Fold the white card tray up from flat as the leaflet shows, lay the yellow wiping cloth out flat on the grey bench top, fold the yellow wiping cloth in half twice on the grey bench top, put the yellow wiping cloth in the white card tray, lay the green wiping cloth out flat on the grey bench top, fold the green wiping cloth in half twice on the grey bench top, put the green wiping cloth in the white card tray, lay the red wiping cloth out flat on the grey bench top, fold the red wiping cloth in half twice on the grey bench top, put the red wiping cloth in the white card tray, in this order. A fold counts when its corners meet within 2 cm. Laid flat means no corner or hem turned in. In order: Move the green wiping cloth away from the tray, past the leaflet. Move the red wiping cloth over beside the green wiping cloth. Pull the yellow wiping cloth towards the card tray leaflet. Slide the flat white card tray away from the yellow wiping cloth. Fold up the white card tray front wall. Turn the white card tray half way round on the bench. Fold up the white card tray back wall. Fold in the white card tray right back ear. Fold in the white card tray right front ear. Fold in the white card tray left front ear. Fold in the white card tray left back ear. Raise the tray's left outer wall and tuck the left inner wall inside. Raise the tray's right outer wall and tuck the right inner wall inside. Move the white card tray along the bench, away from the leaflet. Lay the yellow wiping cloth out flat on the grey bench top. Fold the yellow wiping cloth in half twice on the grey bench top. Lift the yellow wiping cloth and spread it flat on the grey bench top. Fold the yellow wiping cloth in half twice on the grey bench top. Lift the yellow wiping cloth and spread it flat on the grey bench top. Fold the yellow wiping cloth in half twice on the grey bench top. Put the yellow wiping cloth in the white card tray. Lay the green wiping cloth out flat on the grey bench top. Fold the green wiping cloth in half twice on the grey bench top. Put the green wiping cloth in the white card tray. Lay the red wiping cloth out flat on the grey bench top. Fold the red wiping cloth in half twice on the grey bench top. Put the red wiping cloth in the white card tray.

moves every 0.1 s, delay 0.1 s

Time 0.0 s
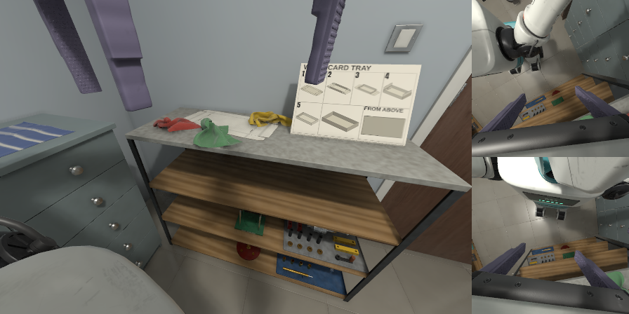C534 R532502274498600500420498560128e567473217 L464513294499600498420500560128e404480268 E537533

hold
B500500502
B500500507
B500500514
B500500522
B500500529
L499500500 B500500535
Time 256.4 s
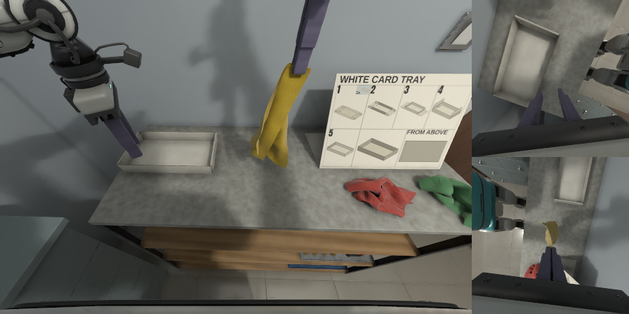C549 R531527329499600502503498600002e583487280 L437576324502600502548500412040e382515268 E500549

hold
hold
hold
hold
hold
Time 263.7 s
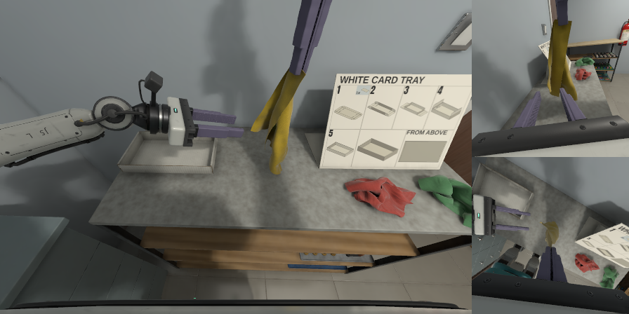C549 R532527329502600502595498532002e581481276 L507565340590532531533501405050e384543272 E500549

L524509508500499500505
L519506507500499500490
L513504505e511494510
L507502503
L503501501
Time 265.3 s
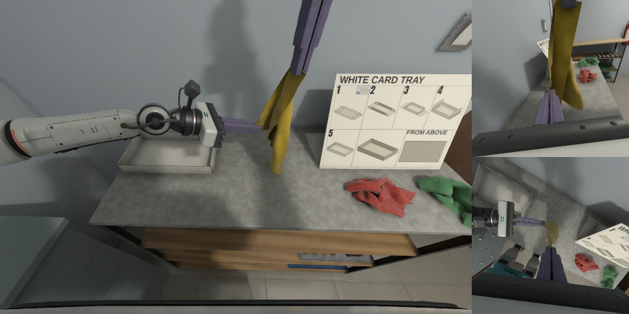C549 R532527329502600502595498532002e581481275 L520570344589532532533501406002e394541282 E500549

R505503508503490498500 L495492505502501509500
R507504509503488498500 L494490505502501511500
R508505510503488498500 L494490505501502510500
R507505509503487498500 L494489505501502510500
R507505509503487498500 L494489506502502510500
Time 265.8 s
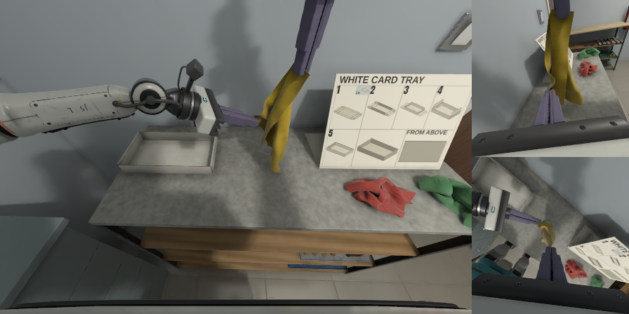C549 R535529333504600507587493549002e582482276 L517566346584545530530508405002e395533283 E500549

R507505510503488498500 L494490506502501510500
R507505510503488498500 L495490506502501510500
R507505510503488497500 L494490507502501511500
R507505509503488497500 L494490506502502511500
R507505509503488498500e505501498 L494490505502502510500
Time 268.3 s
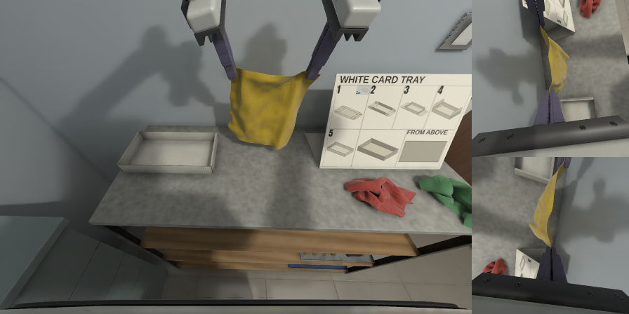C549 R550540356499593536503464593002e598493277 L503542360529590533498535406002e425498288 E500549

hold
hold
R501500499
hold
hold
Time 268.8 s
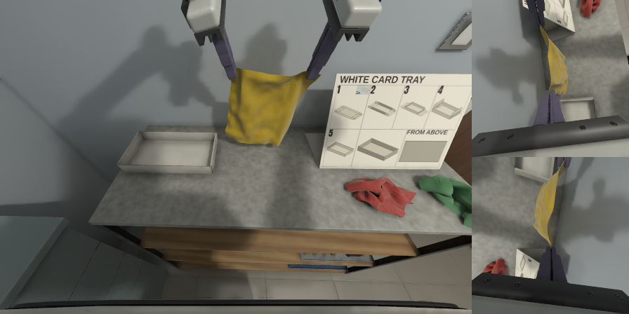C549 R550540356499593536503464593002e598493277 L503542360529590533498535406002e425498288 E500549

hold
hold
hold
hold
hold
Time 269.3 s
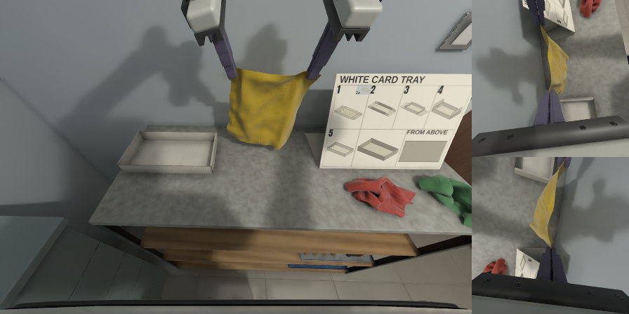C549 R550540356499593536503464593002e599493277 L503542360529590533498535406002e425498288 E500549

hold
hold
hold
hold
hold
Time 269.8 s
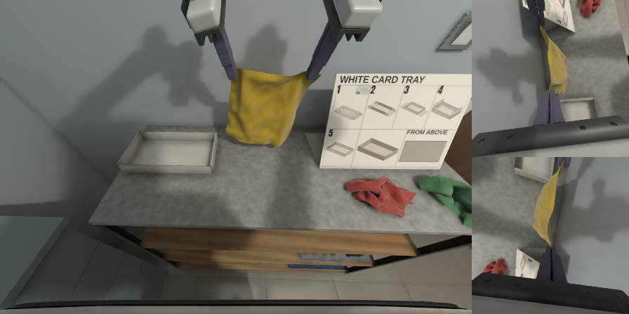C549 R550540356499593536503464593002e599493277 L503542360529590533498535406002e425498288 E500549

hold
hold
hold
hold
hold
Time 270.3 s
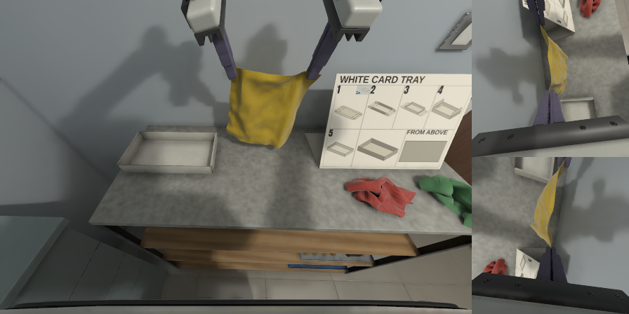C549 R550540356499593536503464593002e599493277 L503542360529590533498535406002e425498288 E500549

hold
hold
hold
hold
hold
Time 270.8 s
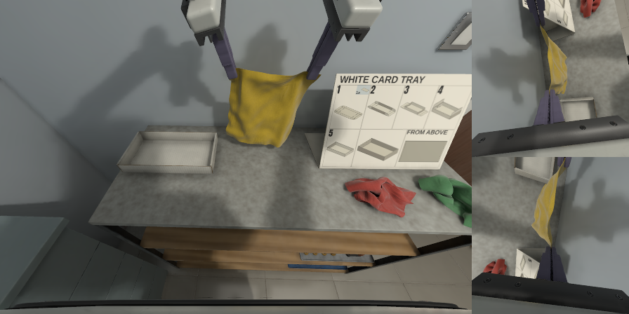C549 R550540356499593536503464593002e599493277 L503542360529590533498535406002e425498288 E500549

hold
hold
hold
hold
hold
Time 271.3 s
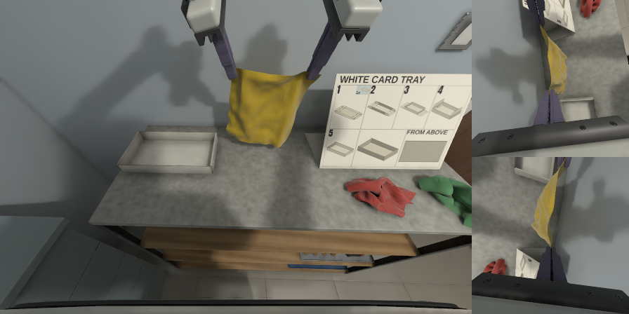C549 R550540356499593536503464593002e599493277 L503542360529590533498535406002e425498288 E500549

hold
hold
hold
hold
R501510506 L498510505
R502521511 L497520510
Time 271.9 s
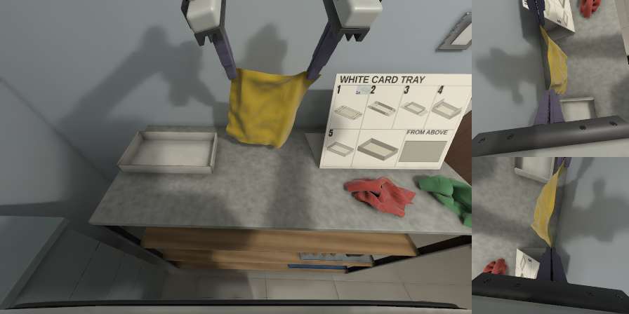C549 R550540356499593536503464593002e599493277 L503542360529590533498535406002e425498288 E500549

R502525510e500507505 L498524510e498508503
R502523506 L499523506
R501520498 L500520498
R501520493 L500519492
R500521487 L500519487
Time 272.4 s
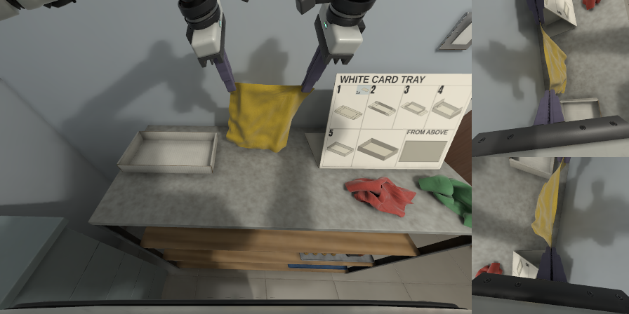C549 R551550359499593536503464593002e600496279 L502552363529590533498535406002e423502290 E500549

R499520483 L500519483
R500518481 L499519481
R500517482 L499518481
R501518483 L499518483
R500519483 L500518483
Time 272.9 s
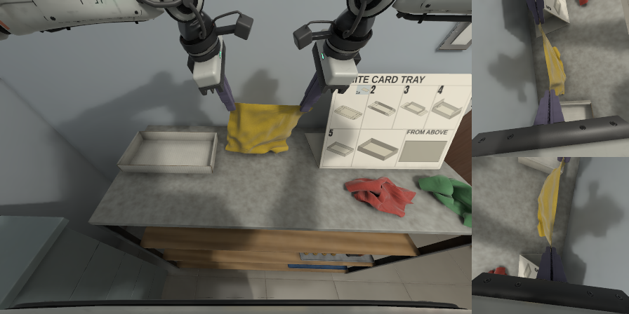C549 R551562350499593536503464593002e606499276 L502563354529590533498535406002e417504288 E500549

R500518482499500500500 L500518482499500500500
R500517482498500500500e506501495 L499518482
R500517482 L499517483498501500500
R499517482 L499517483
R500517482499500500500 L500517482
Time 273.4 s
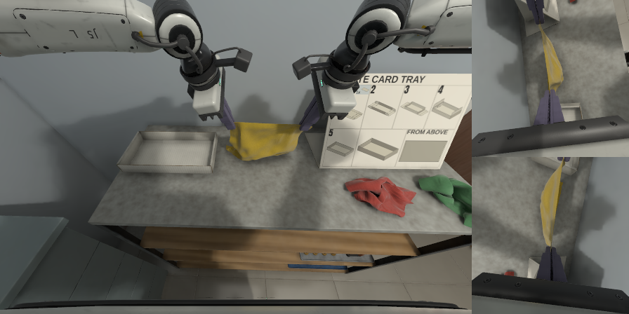C549 R551571341499594535503465594002e610501273 L502573345529590532498534406002e413506288 E500549

R500516482 L500517482499500500500e497499498
R500516481498500500500 L500517481
R500516480 L500517481499500500500
R499516480 L499517481
R499515482 L499515482499500500500
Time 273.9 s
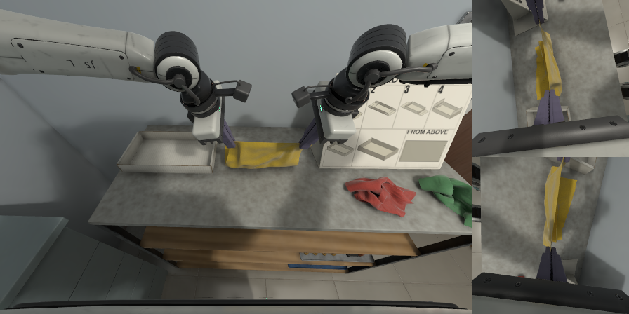C549 R551579332499594533503467594002e614503272 L502581335529591531498533406002e410506287 E500549

R499509489 L499509488
R500503496
R500500499499500500500
R500500500
hold
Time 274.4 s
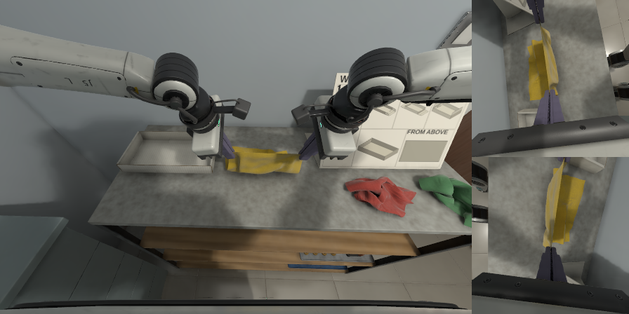C549 R551584325499594533503467594002e615505271 L501587329529591530498532405002e409507287 E500549

hold
hold
R501506493 L500506493
R501513486499500500500 L501512486499500500500
R501516483e503502499 L500515483
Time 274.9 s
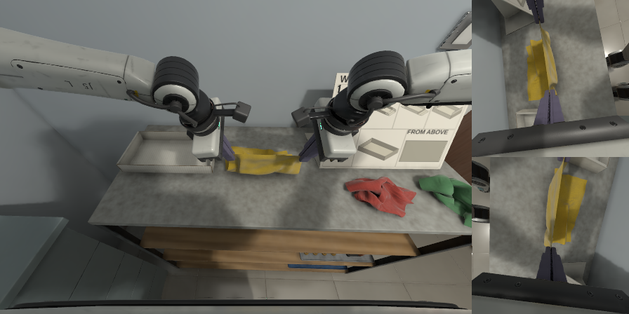C549 R551586323499595532503468595002e616505271 L501588327529591530498532405002e409508287 E500549

R500515483499500500500 L500515483498500500500
R499513483498500500500 L499515483
R500513483 L499515483498500500500
R500513484498500500500 L499514483
R500513484 L500514483498500501500
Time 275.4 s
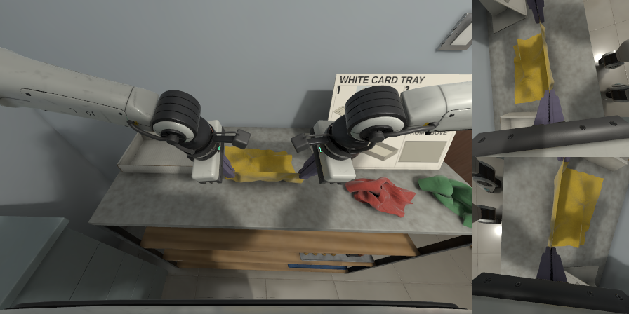C549 R551594314499595530503470595002e617508270 L501597318529592527498529404002e409511288 E500549

R500512484 L500514483
R499512484498500500500 L500513484498500500500
R499512483 L500512484
R500512484 L499511485
R500512484499500500500 L499511484e503502502
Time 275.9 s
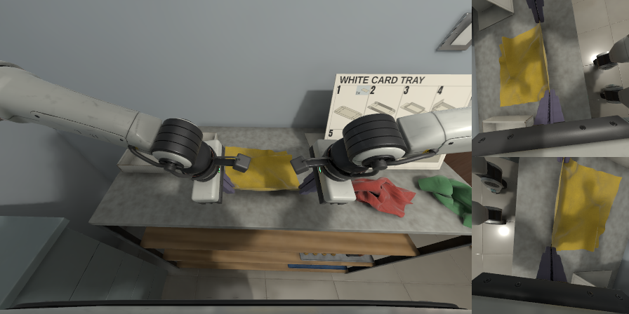C549 R551601305499596527503473596002e618511271 L501604309529593525498526404002e410514289 E500549

R499511485e504513500 L500510485499500500500
R499511485 L500510486
R499510487499500500500 L499510486
R500505492 L499506491499500500500
R500502497 L499503497
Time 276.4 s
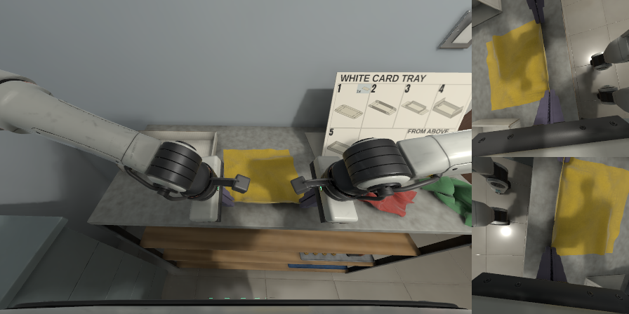C549 R550606298499596526503474596002e619515271 L501608302529593524498526403002e411515290 E500549

hold
hold
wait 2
R500500500500500500521 L500500499500500500521
R500500499500500500540 L500500499500500500540
R500500498500500500540 L500500499500500500540
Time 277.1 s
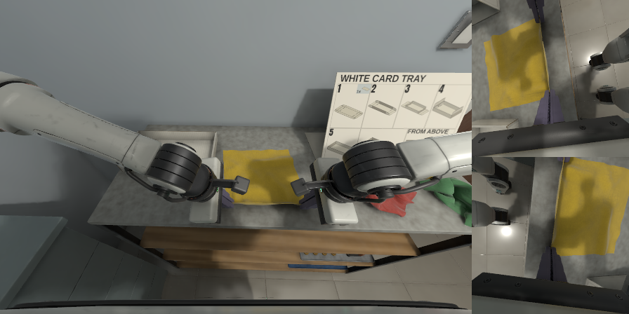C549 R550606298499597526503474596002e619515271 L501609301529593523498525403002e411516290 E500549

R500500499500500500540 L500500499500500500540
R500500500500499500540 L500500499500501500521
R500500500500499500527
hold
hold
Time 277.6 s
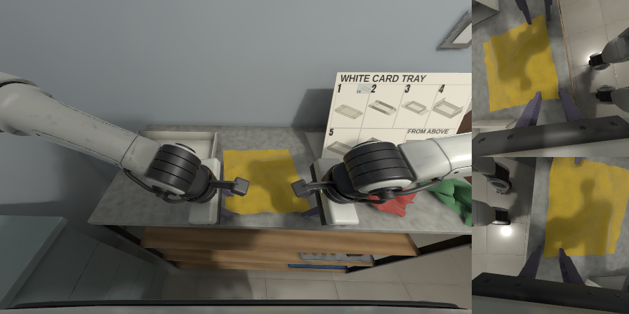C549 R550606297499596526502474596042e619515271 L501609301529593523498525403046e411516290 E500549

R501497500497501500500 L500497500498499500500
R501492500495501500500 L501492500495499501500
R500485501494500500500 L501486500494500501500e498488497
R499480501494499500500 L500480500494501500500
R498475502494500501500 L501474501494500500500
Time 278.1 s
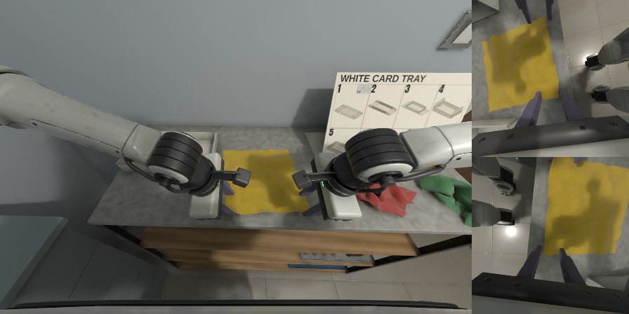C549 R551603297499598520503480598045e619513270 L501606301528594518498519402046e411514289 E500549

R499474502494500500500 L501473501494500500500
R500483501496500500500 L501482501496500500500
L500494501
hold
L501500500
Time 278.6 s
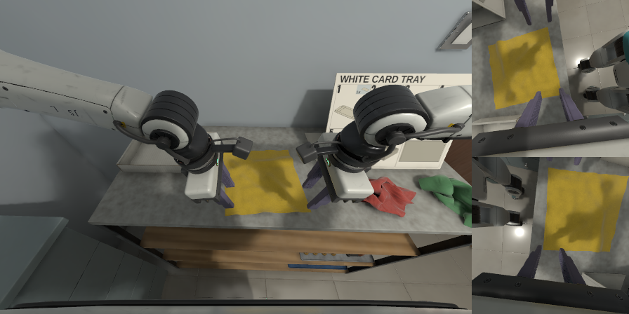C549 R550593298499599512503488599045e620510269 L501596301528595510498511401046e408510287 E500549

hold
hold
R500510501499499501496 L501510498499499503496
R501520502498497503493 L503520496497497506492e522500510
R502523502497496504500 L503523496497496508500
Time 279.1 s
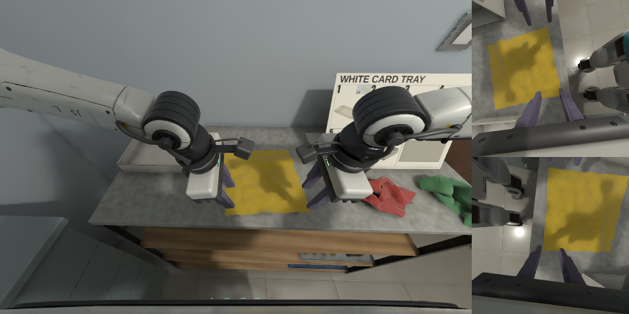C549 R550595299498599512502488599045e620511269 L502598301527596510498511401046e410510288 E500549

R501521501497497504489 L502521496497496508491
R499517501497497504500 L500518497497496507500
R499515501497497504500 L498516499497497507500
R500513500e501504500 L499513500
R501511500 L500511500
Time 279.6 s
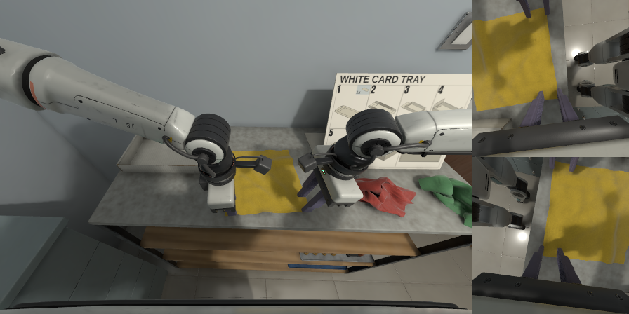C549 R551606299490599505496494600034e622518269 L502609300512599505504505400034e423512293 E500549

R500508500 L499508500500500500500
R500506500 L499506500
R500504500 L500504500
hold
hold
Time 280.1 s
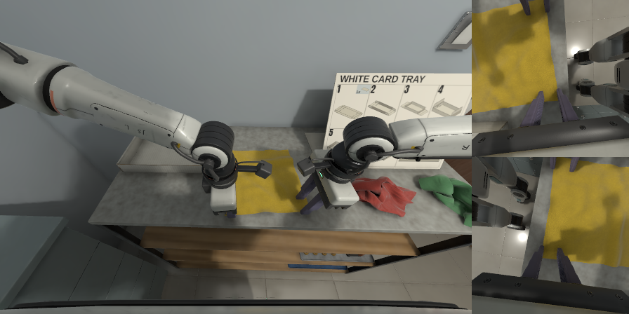C549 R551609300490599505496494600034e622518270 L501613300511599505504504400034e424514294 E500549

R500502500500500500496 L500503500500500500495
R500501500500500500491 L500502501500500500490
L500502501500500500490
R500501501500500501486 L500502501500500500490
R500501502 L500502502501500500496
R501501503500500500495 L500501503501500500490
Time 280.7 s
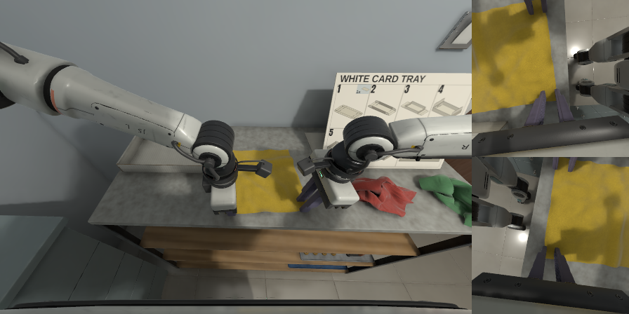C549 R551609300490599505496495600020e622518270 L501613300511599504504504400024e424514294 E500549

R501501504 L500501504500500500490
R500501505500500500495 L500501505500500500490
R500501506 L500502505
R500501506501500500497 L500501505500500500493
R500501504 L499501504
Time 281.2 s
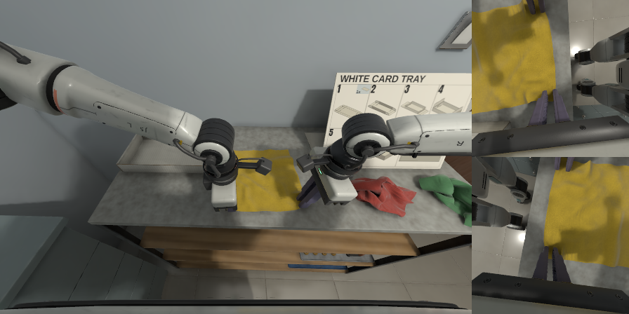C549 R551609302490599505496495600005e621518270 L501613302511599505504504400005e424514294 E500549

R500501504500500500495 L500501504500500500495
R499501503 L500501503
R499501503 L500501502
L500501502
hold
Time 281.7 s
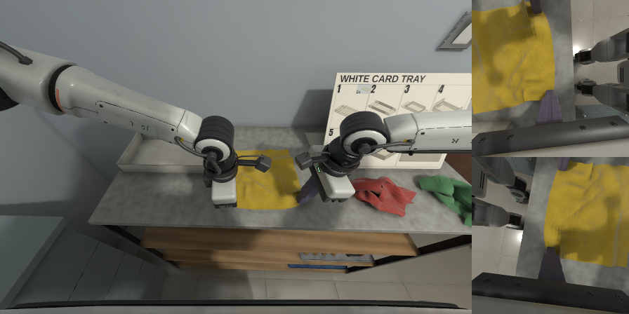C549 R551609303490599505496495600000e620518271 L501613303511599504504504400000e424515294 E500549

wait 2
R500501499500500500514 L500501500500500500514
R500501499500500500521 L500501499500500500521
R500501498
hold
R500501499
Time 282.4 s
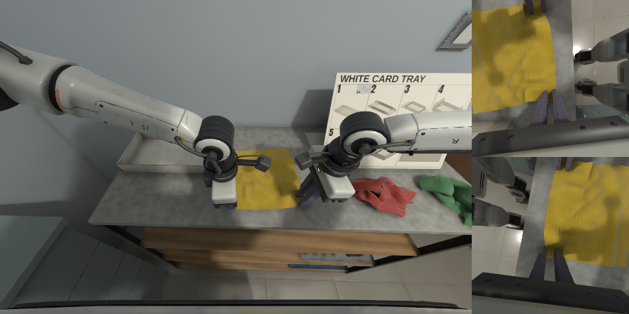C549 R550609303490599505496494600020e620518271 L501613303511599505505504400021e424515294 E500549

R500501499500500500511 L500502499500500500511
hold
R500500501500500500511 L500502498500500500511
hold
hold
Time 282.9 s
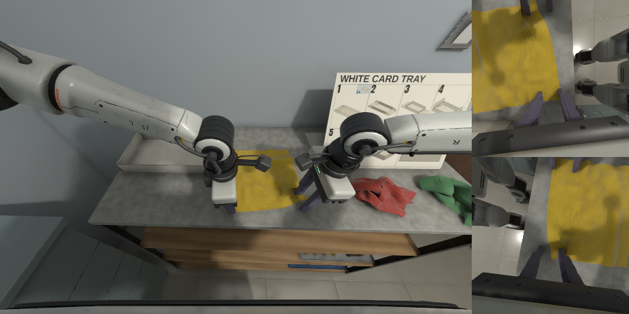C549 R550609303490599505496494600040e620518271 L501613303510599505505504400040e424515294 E500549

R500501500498500500500 L500503499498500499500
R500501500497500500500 L500503499496500499500
R500501500497500500500
hold
hold
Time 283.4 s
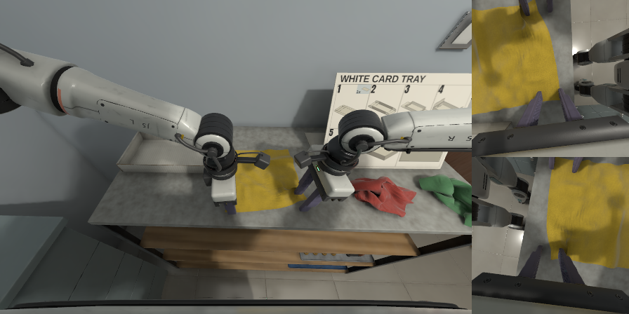C549 R551609303490599502496498600042e620518272 L501613303511599501505501400042e423516295 E500549

R500501500500500500494 L500502499500500500492
hold
hold
R500501500500500500504
hold
hold
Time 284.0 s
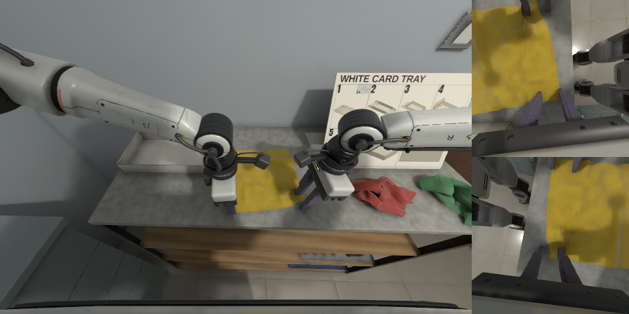C549 R550609303490599502496498600036e620518272 L501613303511599501505501400042e423516295 E500549

hold
hold
R500501500500500500494 L500502500500500500495
hold
hold
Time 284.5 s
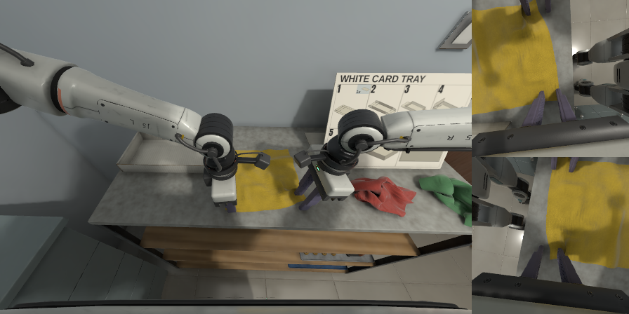C549 R550609303490599502496497600036e620518272 L501613303511599501505501400030e423516295 E500549

R500501500499500501504
hold
hold
L500502500500501500504
R500501500500500500495 L500502500500501500494
